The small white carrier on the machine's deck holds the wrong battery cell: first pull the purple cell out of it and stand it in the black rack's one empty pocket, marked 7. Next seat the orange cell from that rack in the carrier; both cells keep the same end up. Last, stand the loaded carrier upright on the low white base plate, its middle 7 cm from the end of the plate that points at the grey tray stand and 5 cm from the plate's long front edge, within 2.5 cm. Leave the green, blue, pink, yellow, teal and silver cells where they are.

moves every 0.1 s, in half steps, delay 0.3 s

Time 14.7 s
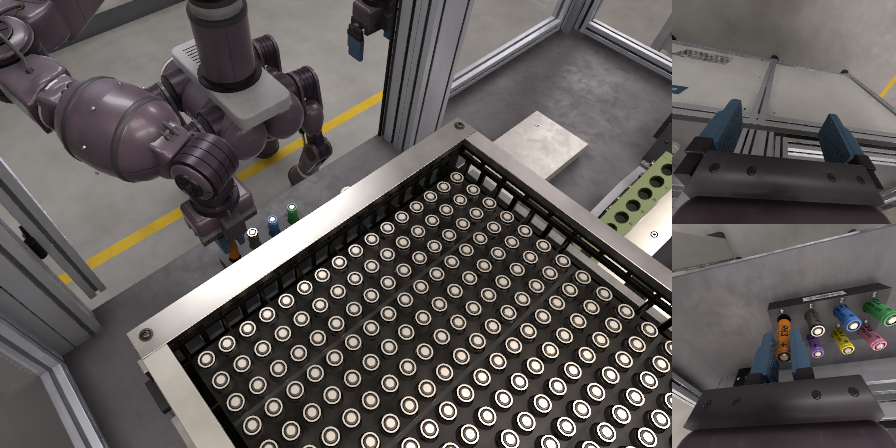C556 R458663353500600500577500564017e382612395 L523663478500600500576500564094e575635544

R578492556
R583502560
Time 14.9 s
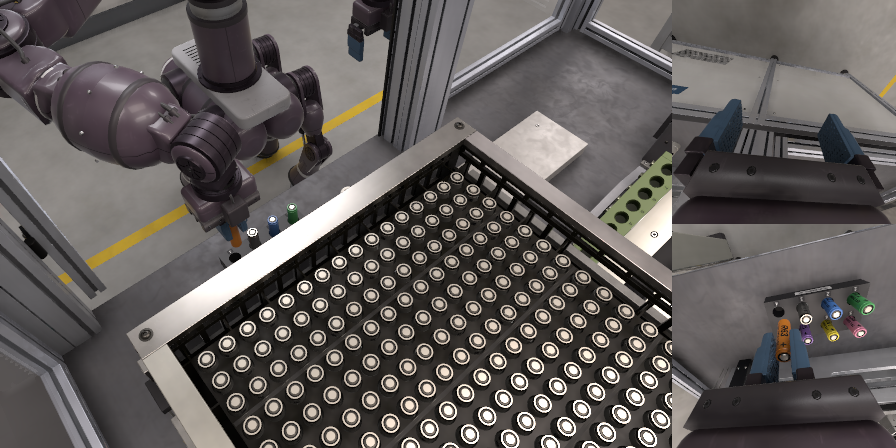C556 R461657355500600500577500564017e383609395 L523663478500600500576500565094e575635545

R584500561
R584498561502500499500
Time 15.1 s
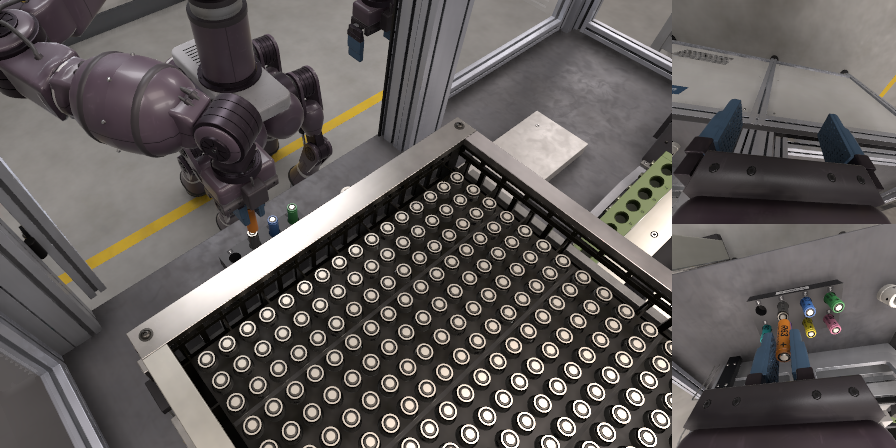C556 R471655362500600500577500564017e390609394 L523663478500600500576500564094e575635544

R583498560
R580502559
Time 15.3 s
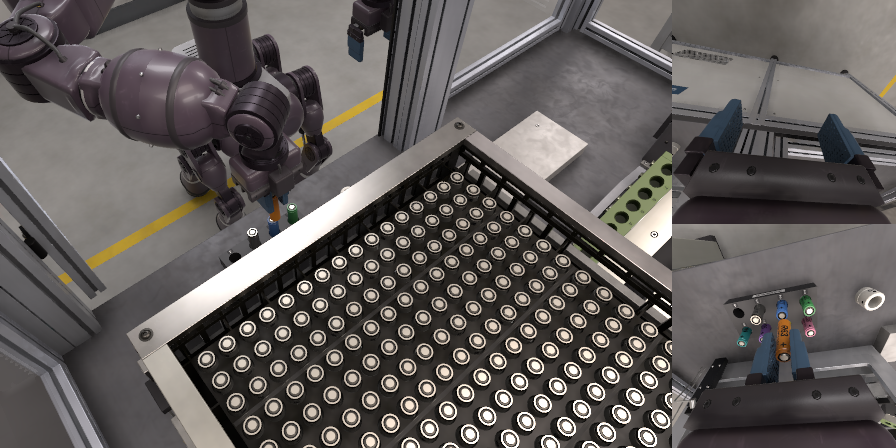C556 R480655369500600500577500564017e397611394 L523663478500600500576500565094e575635544

R579504557
R569508552
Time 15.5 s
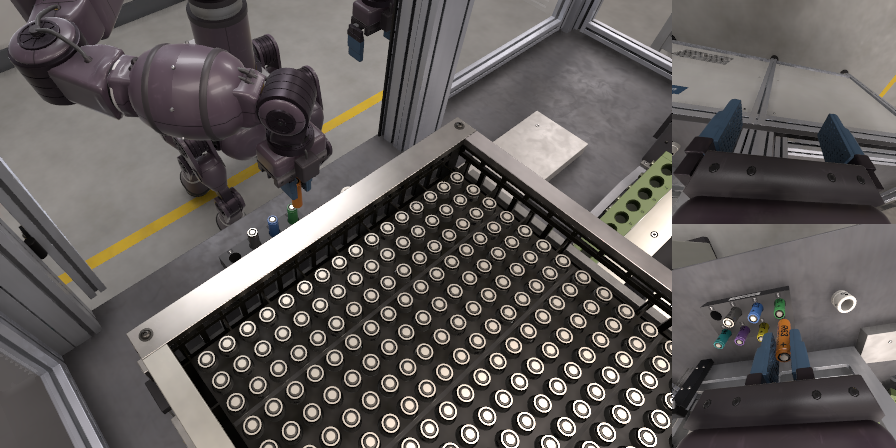C556 R487654374500600501577500564017e401611394 L523663478500600500576500565094e575635544

R555510541
R538512528
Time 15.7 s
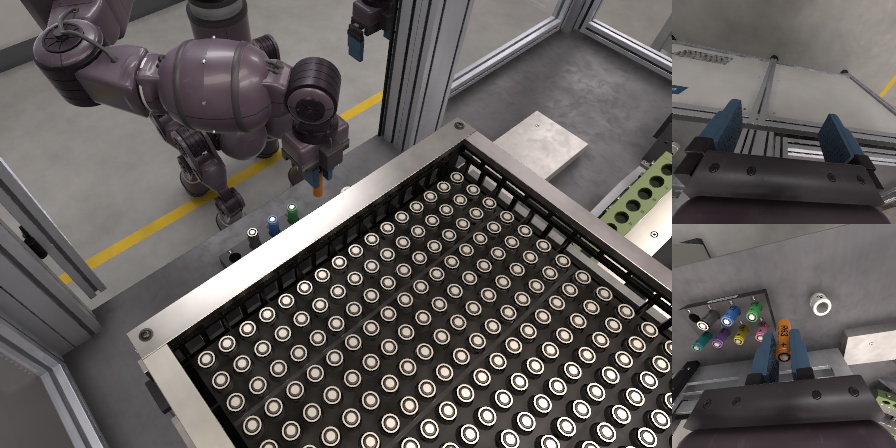C556 R496655380500600501577500564017e408612394 L523663478500600500576500565094e575635544

R525510518
R512506509
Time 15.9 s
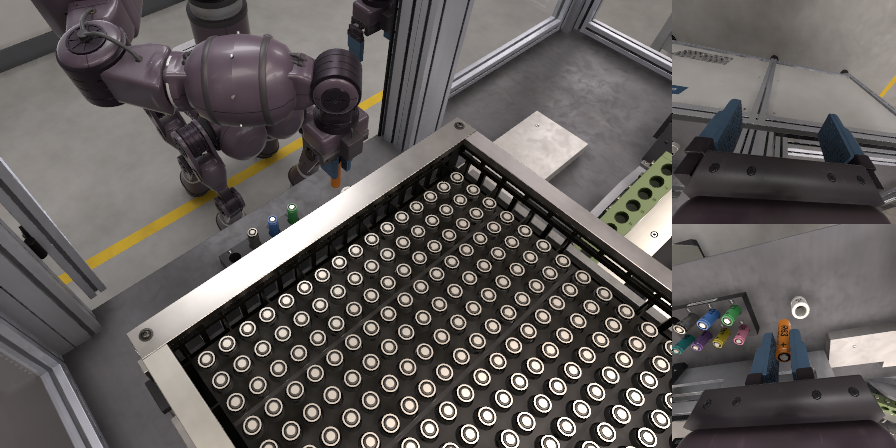C556 R503656385500600501577500564017e415613395 L523663478500600500576500565094e575635544

R504502502
hold
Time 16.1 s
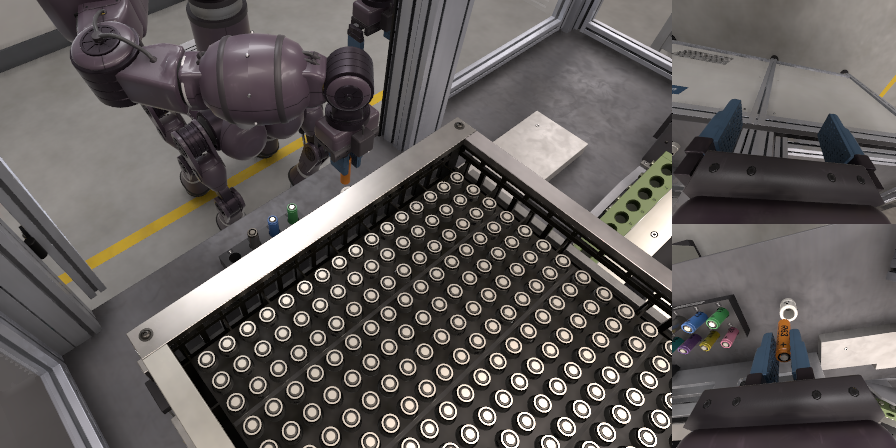C556 R506657388500600501577500564017e419614396 L523663478500600500576500565094e575635544

hold
hold
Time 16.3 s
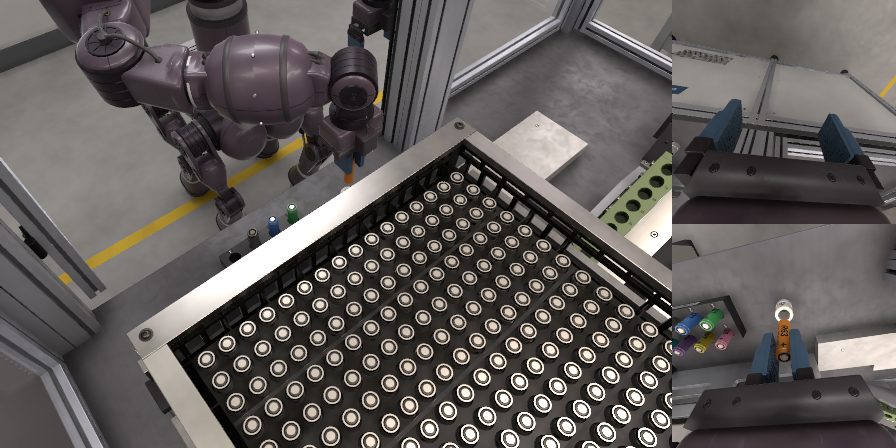C556 R507658388500600501577500564017e421615397 L523663478500600500576500565094e575635545

R500500500
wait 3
R502524499
R501544497
R501546497
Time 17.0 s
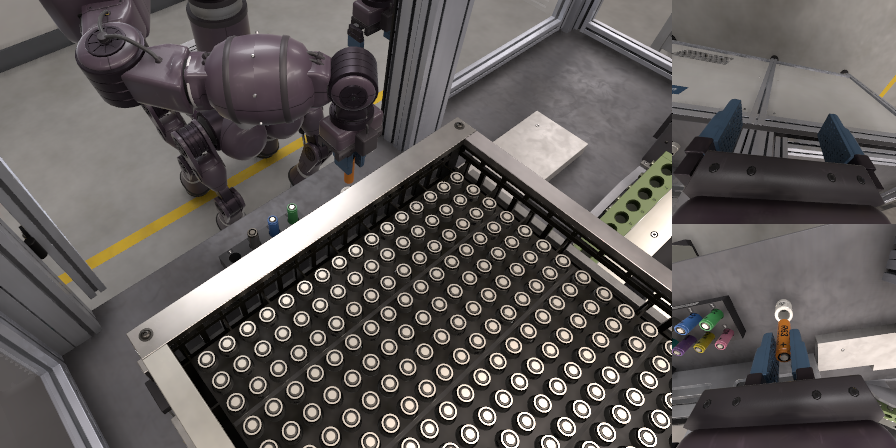C556 R507658388500600501577500564017e421615397 L523663478500600500576500565094e575635545

R501530497
R498528501
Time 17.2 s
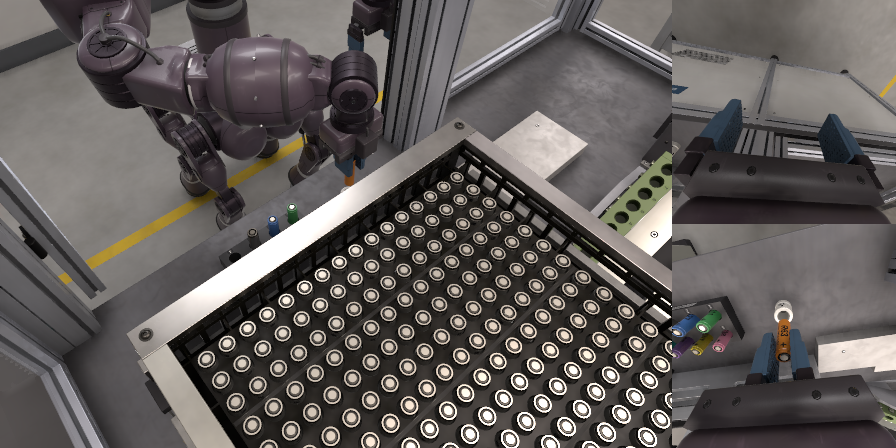C556 R508662388500600501577500564017e421617397 L523663478500600500576500565094e575635545

R498532501
R500538500
